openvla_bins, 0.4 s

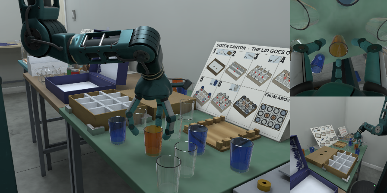R 22 88 732, 0 96 28, -34 27 -90, 77, tips 0 -47 152, 41 24 153, -41 24 152. Base. Camera 363, 0 -96 -28

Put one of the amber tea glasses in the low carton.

128 132 129 128 128 128 134 128 128 128 128 128 128 128 128 128 128 128 128
